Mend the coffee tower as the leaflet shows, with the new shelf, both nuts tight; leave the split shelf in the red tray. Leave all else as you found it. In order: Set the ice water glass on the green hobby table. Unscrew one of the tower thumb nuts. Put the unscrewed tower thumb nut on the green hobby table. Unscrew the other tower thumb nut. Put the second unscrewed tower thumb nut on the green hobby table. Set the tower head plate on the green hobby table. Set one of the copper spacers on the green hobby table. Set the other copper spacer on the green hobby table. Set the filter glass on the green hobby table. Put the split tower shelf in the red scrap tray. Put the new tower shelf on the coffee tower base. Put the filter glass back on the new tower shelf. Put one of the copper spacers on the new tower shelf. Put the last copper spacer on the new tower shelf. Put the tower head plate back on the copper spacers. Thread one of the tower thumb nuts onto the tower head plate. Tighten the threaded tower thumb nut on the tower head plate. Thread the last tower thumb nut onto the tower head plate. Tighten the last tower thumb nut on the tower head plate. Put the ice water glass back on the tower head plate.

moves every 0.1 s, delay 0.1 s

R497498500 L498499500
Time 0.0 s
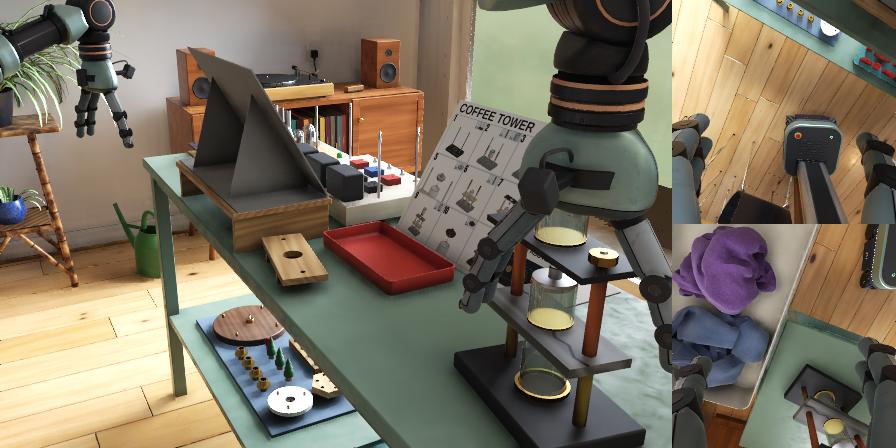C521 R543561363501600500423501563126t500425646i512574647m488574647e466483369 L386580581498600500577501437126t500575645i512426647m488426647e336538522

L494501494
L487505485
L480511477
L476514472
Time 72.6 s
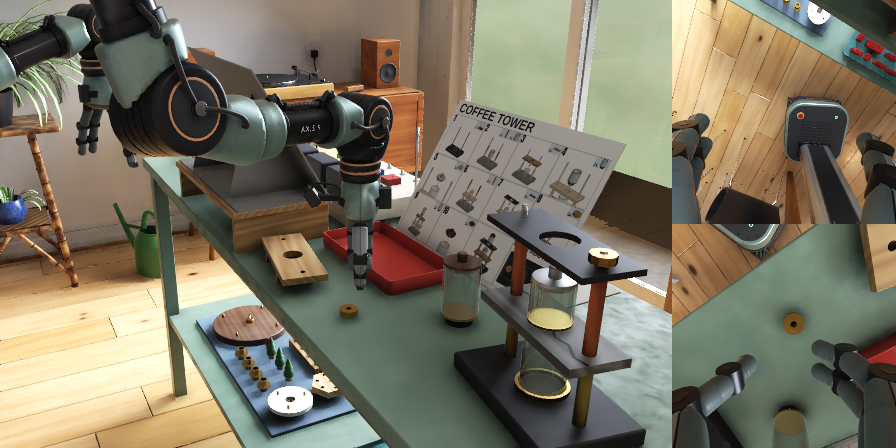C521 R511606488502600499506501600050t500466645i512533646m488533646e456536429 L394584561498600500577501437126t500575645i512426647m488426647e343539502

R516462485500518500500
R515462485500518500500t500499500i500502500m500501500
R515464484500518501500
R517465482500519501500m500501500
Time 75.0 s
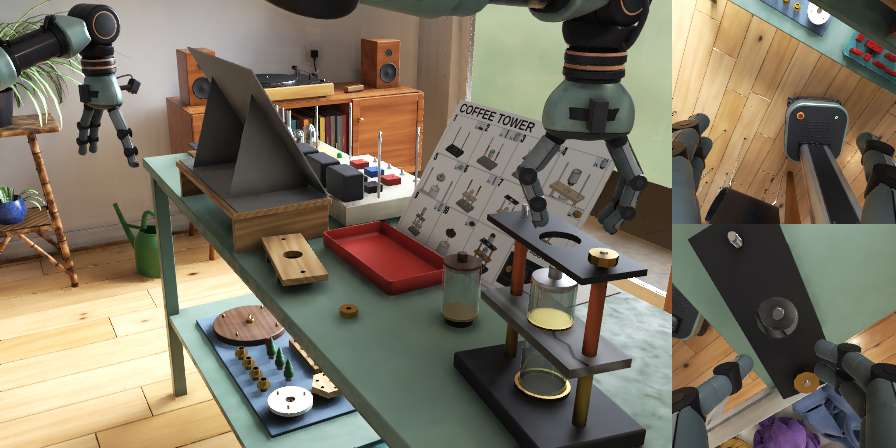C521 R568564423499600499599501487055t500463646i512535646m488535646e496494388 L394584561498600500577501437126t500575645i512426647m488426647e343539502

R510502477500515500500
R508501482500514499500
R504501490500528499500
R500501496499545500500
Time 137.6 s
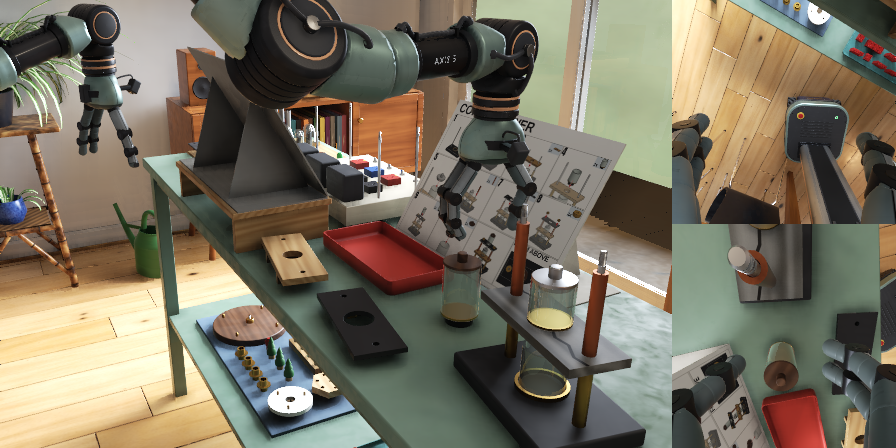C521 R552582468500600501404501472068t500457646i512542647m488543647e487519422 L394584561498600500577501437126t500575645i512426647m488426647e343539502

R514503470t500505500i500495500m500495500
R508503473t500505500i500495500m500495500
R504503479t500505500i500495500m500495500
R502502485t500502500i500498500m500498500
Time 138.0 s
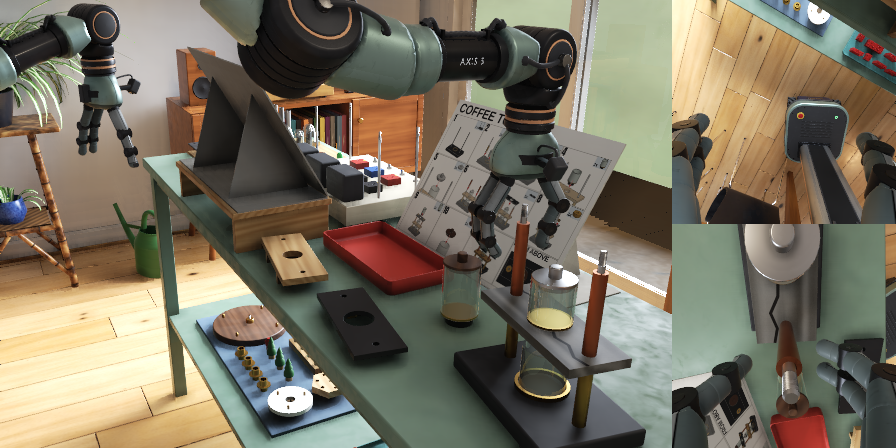C521 R559584456501600501404501472056t500463646i512536647m488537647e491515417 L394584561498600500577501437126t500575645i512426647m488426647e343539502

R500500492t500511498i500491499m500491499
Rt500505499i500496499m500496499
Rt500499500i500500499m500499500
Ri500503500
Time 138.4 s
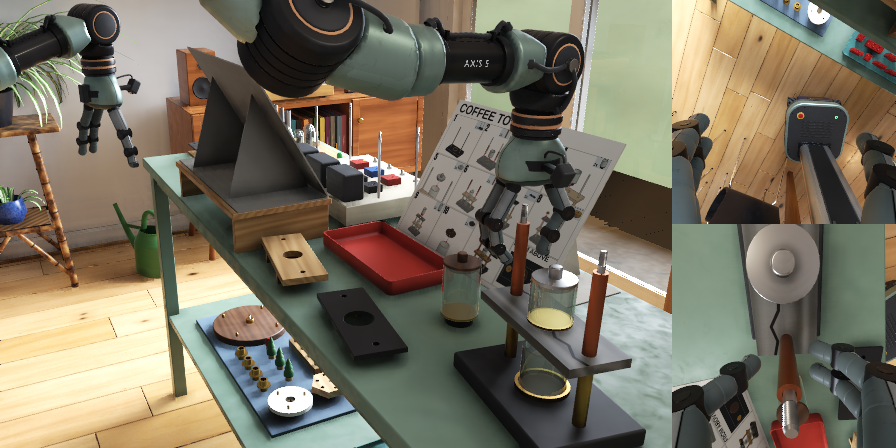C521 R559584453501600501404501472043t500470645i512530646m488531646e492514414 L394584561498600500577501437126t500575645i512426647m488426647e343539502

hold
hold
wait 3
R496499500t500505500i500496500m500495500
R495499499
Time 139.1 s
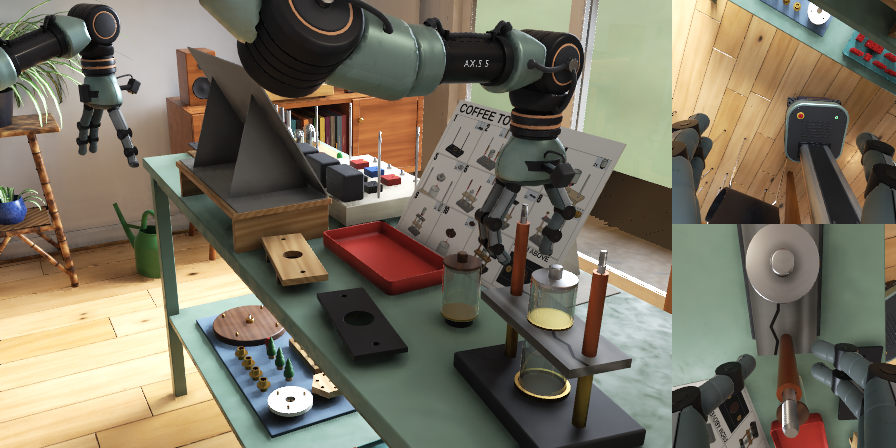C521 R559584453501600501404501472050t500466645i512533646m488533647e492514414 L394584561498600500577502437126t500575645i512426647m488426647e343539502

Rt500505500i500496500m500495500
Rt500505500i500496500m500495500
Rt500505500i500496500m500495500
Rt500505500i500496500m500495500
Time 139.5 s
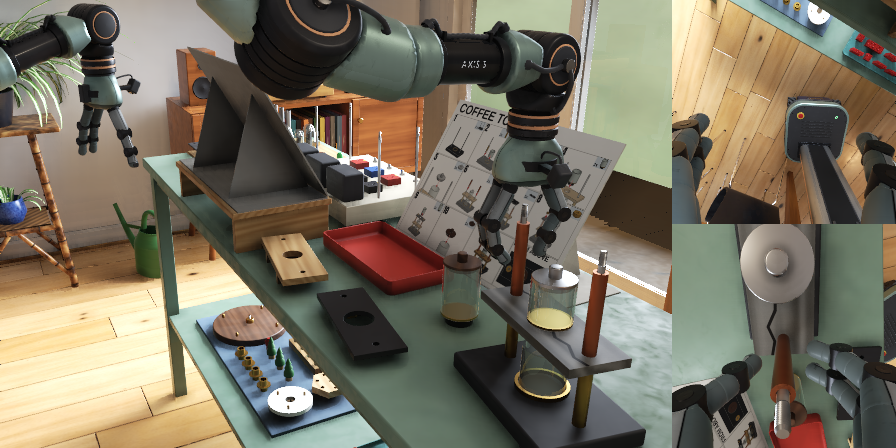C521 R558585453501600501404501472038t500472645i512528646m488526647e491515413 L394584561498600500577501437126t500575645i512426647m488426647e343539502

Rt500505500i500496500m500495500
Rt500505500i500496500m500495500
Rt500505500i500496500m500495500
Rt500505500i500496500m500495500
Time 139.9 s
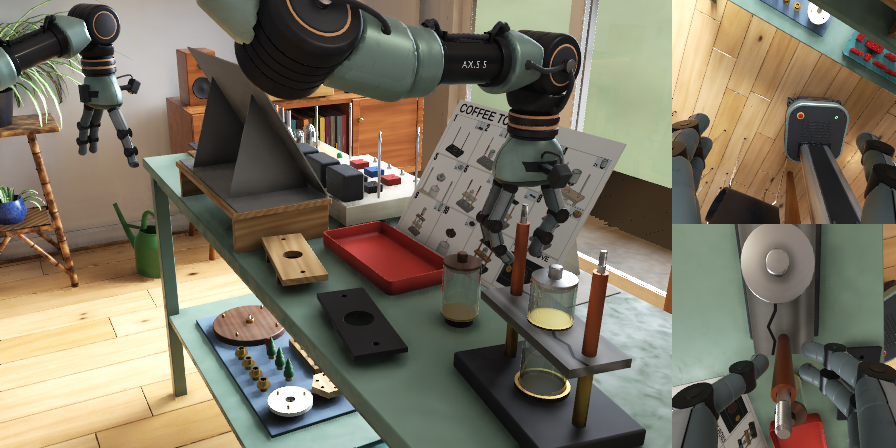C521 R558585453501600501404501472027t500478645i512523646m488521647e491514414 L394584561498600500577501437126t500575645i512426647m488426647e343539502

Rt500505500i500496500m500495500
Rt500505500i500496500m500495500
Rt500505500i500496500m500495500
Rt500505500i500496500m500495500
